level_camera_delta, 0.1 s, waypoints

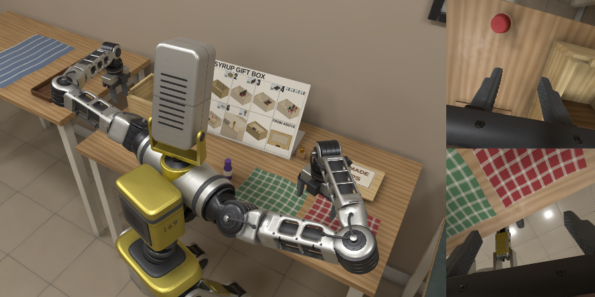R 273 959 815, 0 100 0, 68 0 -73, 110. L -421 994 1416, 0 100 1, 51 -1 86, 49. Base. Camera 1150, 0 67 74, 100 0 0

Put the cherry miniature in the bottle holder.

R500500499 L455508489499500501500 B500500500
